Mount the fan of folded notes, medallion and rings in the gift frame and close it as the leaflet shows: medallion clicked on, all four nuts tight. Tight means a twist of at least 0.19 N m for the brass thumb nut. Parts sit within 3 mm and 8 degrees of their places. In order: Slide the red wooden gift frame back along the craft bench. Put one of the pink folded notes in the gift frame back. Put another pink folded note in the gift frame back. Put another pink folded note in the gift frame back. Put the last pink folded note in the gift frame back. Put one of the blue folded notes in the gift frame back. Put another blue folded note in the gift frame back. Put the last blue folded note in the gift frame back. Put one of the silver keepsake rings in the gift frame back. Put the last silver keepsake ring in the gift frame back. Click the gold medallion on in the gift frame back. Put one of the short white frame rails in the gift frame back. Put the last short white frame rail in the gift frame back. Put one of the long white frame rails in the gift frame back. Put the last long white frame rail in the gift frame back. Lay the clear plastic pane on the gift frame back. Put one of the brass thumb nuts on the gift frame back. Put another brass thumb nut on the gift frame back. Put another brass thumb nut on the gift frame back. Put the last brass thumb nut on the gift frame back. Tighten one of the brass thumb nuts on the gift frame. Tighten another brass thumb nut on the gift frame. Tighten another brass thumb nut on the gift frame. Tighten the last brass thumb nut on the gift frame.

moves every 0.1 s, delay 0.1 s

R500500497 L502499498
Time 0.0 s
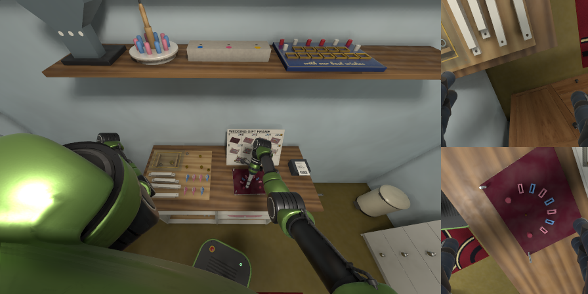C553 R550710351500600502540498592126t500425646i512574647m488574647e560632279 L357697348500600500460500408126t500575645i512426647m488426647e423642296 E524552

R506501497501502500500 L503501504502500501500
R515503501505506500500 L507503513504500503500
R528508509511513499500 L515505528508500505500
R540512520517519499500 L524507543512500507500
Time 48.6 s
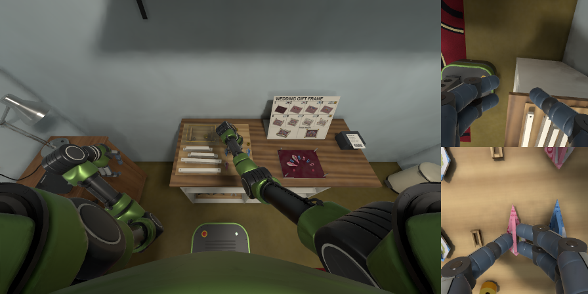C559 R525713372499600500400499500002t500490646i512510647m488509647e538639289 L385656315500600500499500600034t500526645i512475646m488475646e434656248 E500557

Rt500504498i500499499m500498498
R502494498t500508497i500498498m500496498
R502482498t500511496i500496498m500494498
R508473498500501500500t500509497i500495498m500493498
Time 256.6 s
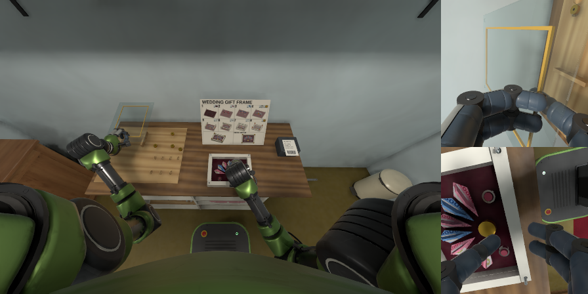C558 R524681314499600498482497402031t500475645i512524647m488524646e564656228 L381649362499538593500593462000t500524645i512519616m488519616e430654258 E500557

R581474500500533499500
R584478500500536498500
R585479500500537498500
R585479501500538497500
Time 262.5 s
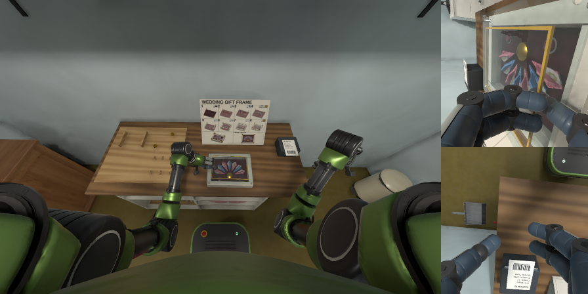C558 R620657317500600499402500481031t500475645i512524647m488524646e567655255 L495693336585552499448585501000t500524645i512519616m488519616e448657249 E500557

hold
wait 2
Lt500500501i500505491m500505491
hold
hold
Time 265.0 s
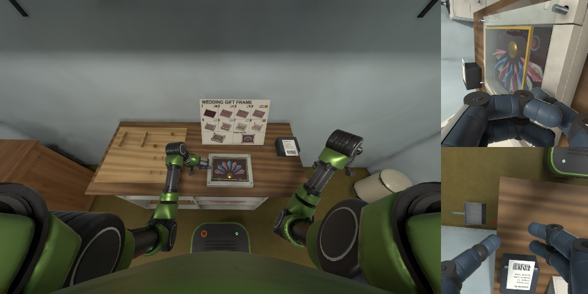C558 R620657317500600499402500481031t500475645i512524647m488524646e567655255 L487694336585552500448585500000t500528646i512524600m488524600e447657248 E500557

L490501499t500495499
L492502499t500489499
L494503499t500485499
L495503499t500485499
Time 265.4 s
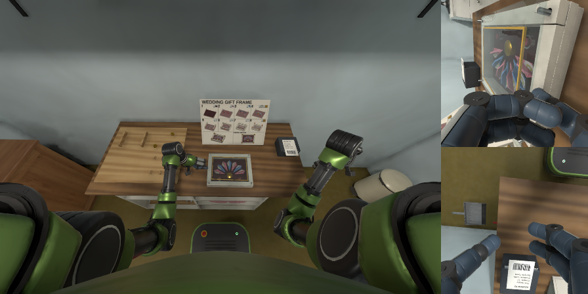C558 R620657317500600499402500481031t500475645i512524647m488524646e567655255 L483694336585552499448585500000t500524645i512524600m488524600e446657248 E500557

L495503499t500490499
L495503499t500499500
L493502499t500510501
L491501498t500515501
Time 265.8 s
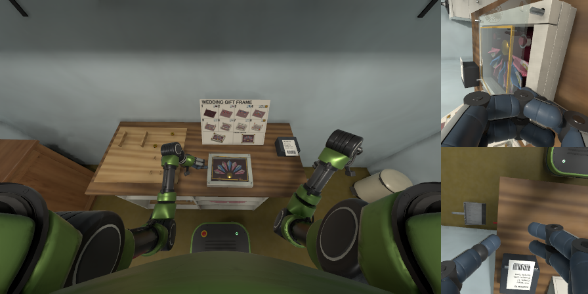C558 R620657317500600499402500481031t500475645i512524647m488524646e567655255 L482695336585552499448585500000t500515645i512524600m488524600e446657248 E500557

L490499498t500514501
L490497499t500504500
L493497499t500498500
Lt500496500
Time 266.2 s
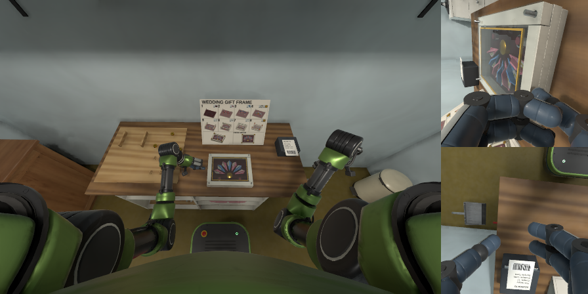C558 R620657317500600499402500481031t500475645i512524647m488524646e567655255 L479694336585552500448585500000t500528646i512524600m488524600e446657249 E500557

hold
hold
hold
L489500507500504504500t500503500i500461543m500461543
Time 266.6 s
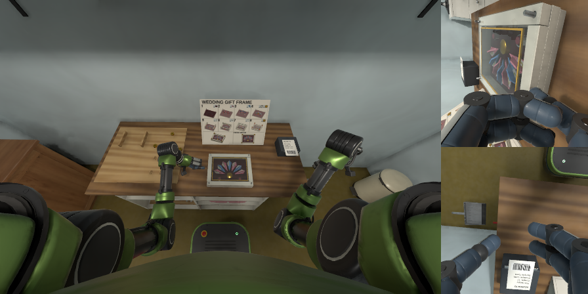C558 R620657317500600499402500481031t500475645i512524647m488524646e567655255 L478694336585552499448585500000t500524646i512524600m488524600e446657249 E500557

L477500517501508508500i500450547m500458544
L462499530502517516500i500462533m500461532
L452499538504524524500i500475510m500475511
L446497544508531531500m500486505
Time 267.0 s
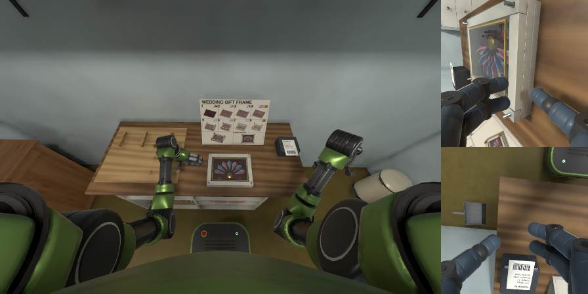C558 R620657317500600499402500481031t500475645i512524647m488524646e567655255 L467694345575565487436576512028t500527646i512481645m488483644e444654262 E500557

L445497545512536534500
L445497544517539535500m500496501
L445497543521539534500
L443498542524538531500
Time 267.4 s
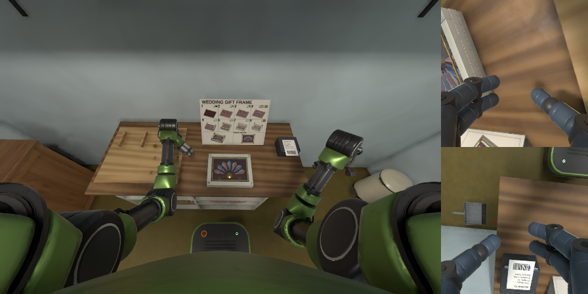C558 R620657317500600499402500481031t500475645i512524647m488524646e567655255 L447694360534591477427541554036t500528646i512475646m488475647e445649276 E500557

L442499542525535526500
L445501540523529520500
L450504535518521514500
L463510525512513508500
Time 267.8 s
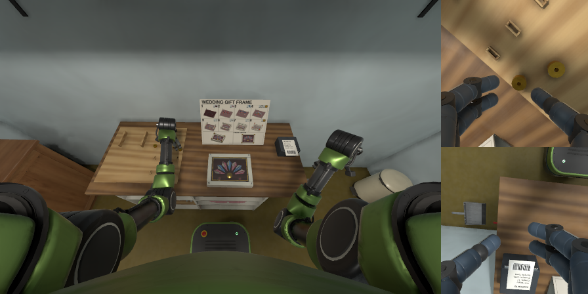C558 R620657317500600499402500481031t500475645i512524647m488524646e567655255 L428694375503600495446506584036t500528646i512475646m488474647e443650276 E500557

L477515515
L490513506
hold
hold
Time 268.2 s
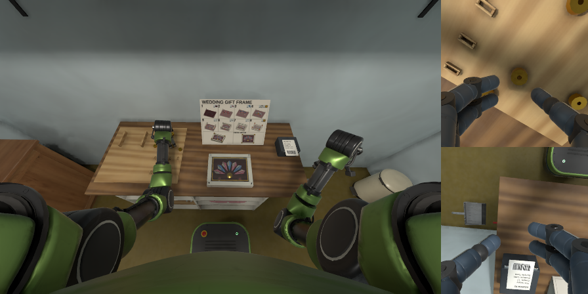C558 R620657317500600499402500481031t500475645i512524647m488524646e567655255 L422698379500600500451500587036t500528646i512475646m488474647e442649276 E500557

hold
L499501499
hold
L498503499
L495512500
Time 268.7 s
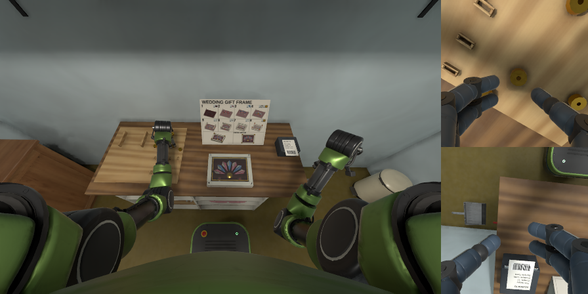C558 R620657317500600499402500481031t500475645i512524647m488524646e567655255 L422698379500600500451500587036t500528646i512475646m488474647e442649276 E500557

L492523501
L492526501
L495523501
L498514500
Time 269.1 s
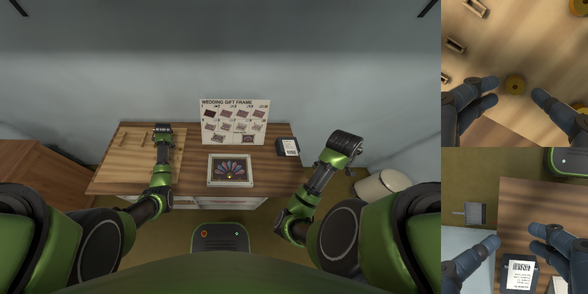C558 R620657317500600499402500481031t500475645i512524647m488524646e567655255 L420705380500600500451500587036t500528646i512475646m488474647e441649277 E500557

hold
hold
hold
Lt500495500i500504501m500505500
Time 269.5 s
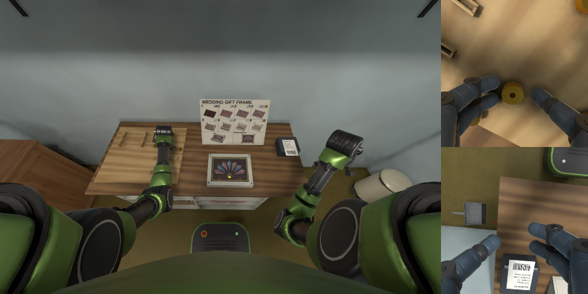C558 R620657317500600499402500481031t500475645i512524647m488524646e567655255 L420708380500600500451500587036t500528646i512475646m488474647e441649277 E500557

Lt500487500i500511501m500512500
Li500512500m500512500
Lt500495499i500505499m500504499
Lt500491496i500507497m500508497
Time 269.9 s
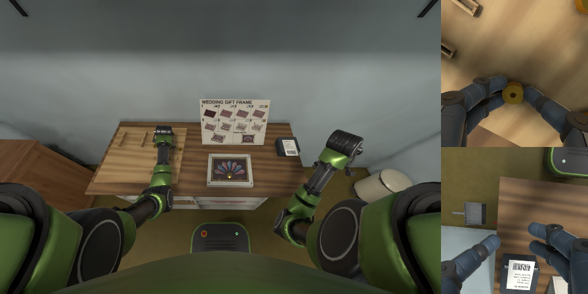C558 R620657317500600499402500481031t500475645i512524647m488524646e567655255 L420708380500600500451500587017t500518646i512484647m488483647e441649277 E500557

Lt500487494i500509496m500511496
Lt500490496i500507498m500509497
Li500507498m500509497
L499498498t500491497
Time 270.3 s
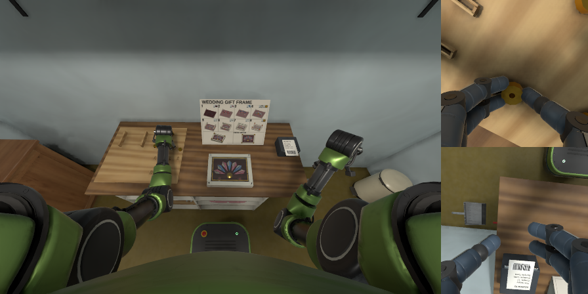C558 R620657317500600499402500481031t500475645i512524647m488524646e567655255 L420708380500600500451500587014t500516644i512485646m488484646e441649277 E500557

L499487498
L499474499
L501458499
L505449498
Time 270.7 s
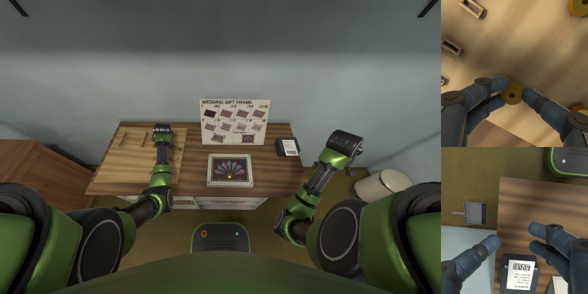C558 R620657317500600499402500481031t500475645i512524647m488524646e567655255 L420700380500600500451500587014t500516645i512485646m488484646e441649277 E500557

L518451495
L534460493t500489496i500508497m500511496
L554474489t500488495i500509496m500512495
L568485487t500486494i500511496m500513495
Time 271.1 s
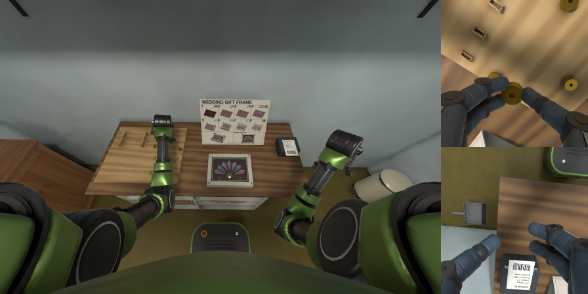C558 R620657317500600499402500481031t500475645i512524647m488524646e567655255 L431685378500600501451499587014t500516645i512485646m488484646e444649276 E500557

L577494485
L580498485
L581499485t500492497i500507498m500509497
L581500485
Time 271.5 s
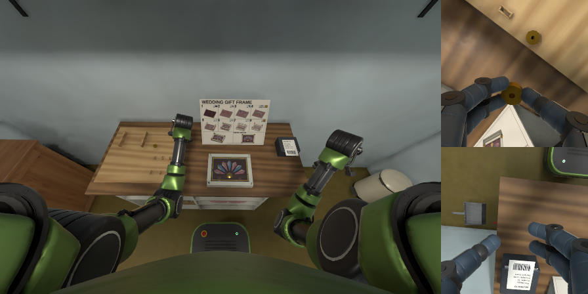C558 R620657317500600499402500481031t500475645i512524647m488524646e567655255 L458683374500600501451499587014t500515644i512485646m488484646e453650274 E500557

L582500485t500491497m500510497
L582500485t500489496i500509497m500511496
L582500485t500490497i500508497m500510497
L581500484
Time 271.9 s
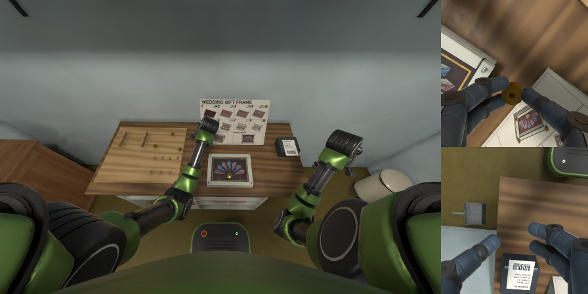C558 R620657317500600499402500481031t500475645i512524647m488524646e567655255 L487684369500600500451499587014t500516645i512486646m488484646e462649274 E500557

L581500484t500491497i500507498
L581500484
L581500485
L580500485t500490496i500507497m500510496
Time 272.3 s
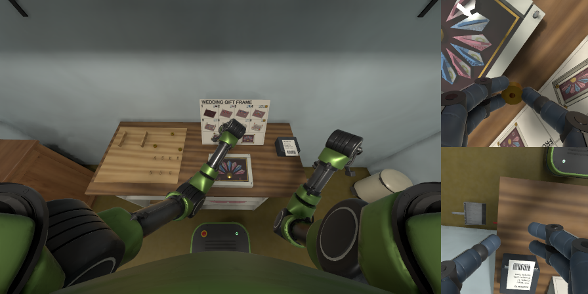C558 R619657317500600499402500481031t500475645i512524647m488524646e567655255 L516684364500600500451500587014t500516645i512485646m488484647e475644278 E500557

L577500485t500488495i500509496m500511495
L571500486t500487495i500510496m500513495
L554504488t500486494
L535508492
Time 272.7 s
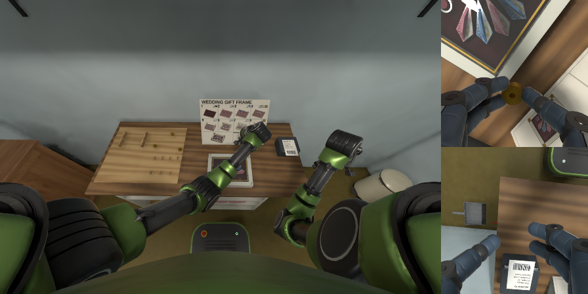C558 R619657317500600499402500481031t500475645i512524647m488524646e566655255 L541684360499600500451500587013t500516645i512486646m488484646e489635281 E500557

L517507495
Lt500489496i500508497m500511496
Lt500491497i500507497m500510496
Lt500492497
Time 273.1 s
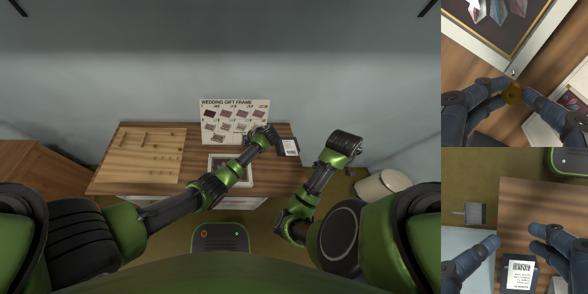C558 R619657317500600499402500481031t500475645i512524647m488524646e567655255 L546686359500600500451500587014t500516645i512486646m488484646e492633281 E500557

Lm500509497
L498501499t500491497i500506498
L497506498
L496512497
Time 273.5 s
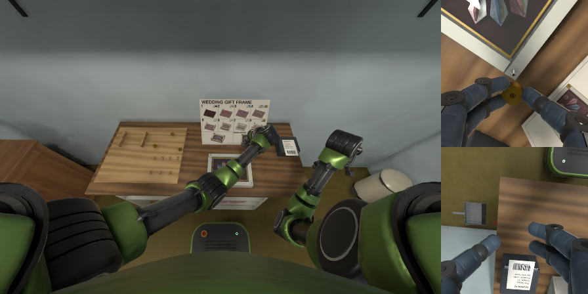C558 R619657317500600499402500481031t500475645i512524647m488524646e567655255 L546686359500600500451500587014t500516645i512486646m488484646e492633282 E500557

L495516497
L495517497
L496517497
L497516497
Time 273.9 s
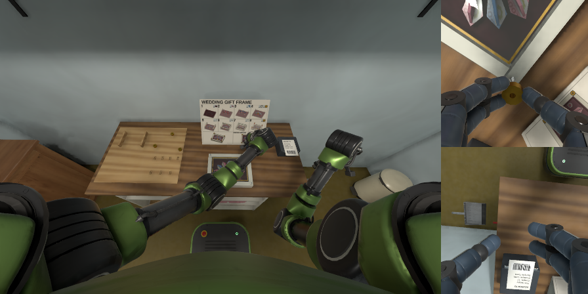C558 R619657317500600499402500481031t500475645i512524647m488524646e567655255 L545692359500600500451500587014t500516645i512486646m488484646e491634281 E500557

L498515498
L498512498
hold
L499503498
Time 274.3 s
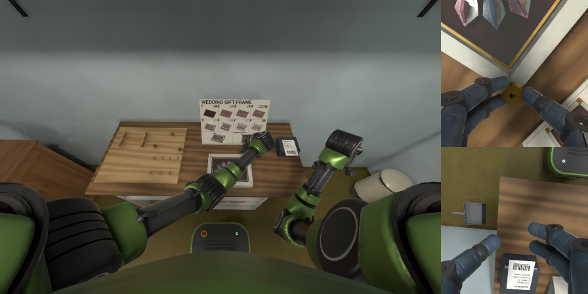C558 R619657317500600499402500481031t500475645i512524647m488524646e566655255 L544697358500600500451500587014t500516645i512486646m488484646e490635281 E500557

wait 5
L498499498
hold
hold
hold
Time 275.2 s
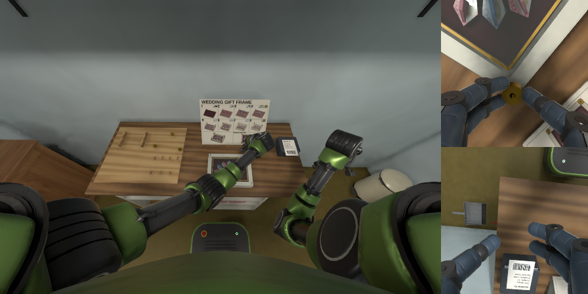C558 R619657317500600499402500481031t500475645i512524647m488524646e566655255 L544697358500600500451500587014t500516645i512486646m488484646e490635281 E500557

L498500498t500495498i500503499m500505498
Lt500501500i500501500m500501500
Lt500502500i500498500m500499500
Lt500502500i500497500m500497500
Lt500503500i500496500m500496500
Lt500508500i500491500m500492500
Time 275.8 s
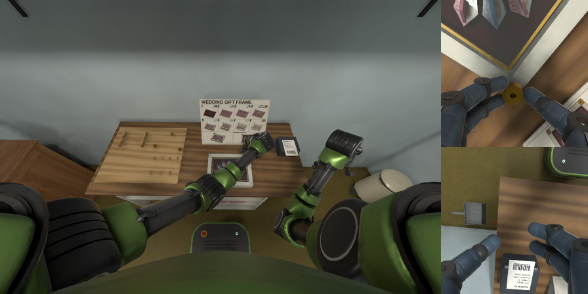C558 R619657317500600499402500481031t500475645i512524647m488524646e566655255 L544697358500600500451500587019t500519645i512484646m488482647e490635281 E500557

Li500492500m500492500
Li500494500m500495500
Li500497500
hold
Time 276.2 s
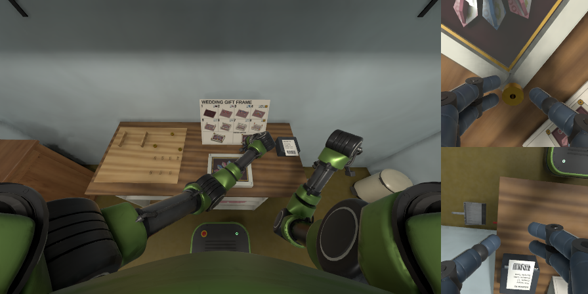C558 R619657317500600499402500481031t500475645i512524647m488524646e567655255 L544697358500600500451500587034t500526645i512476646m488474647e490635281 E500557

hold
L498499498i500499500
L498493498
L497484499
L489479500
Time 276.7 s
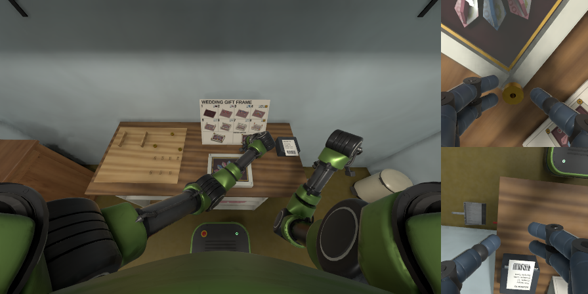C558 R619657317500600499402500481031t500475645i512524647m488524646e567655255 L544695358500600500451500587035t500527645i512474646m488474647e490635280 E500557

L473482502
L453489505
L434495508
L422499510
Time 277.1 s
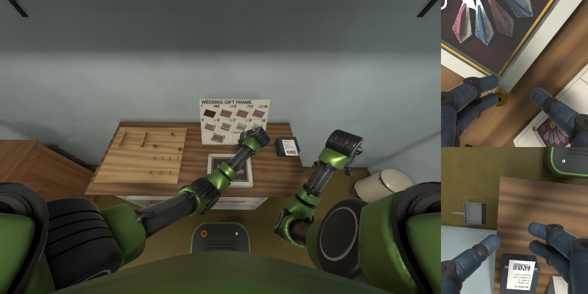C558 R619657317500600499402500481031t500475645i512524647m488524646e566655255 L531690360500600500451500587035t500527645i512474646m488474647e481641278 E500557

L416500510
L414500511
L414500511
L414501511
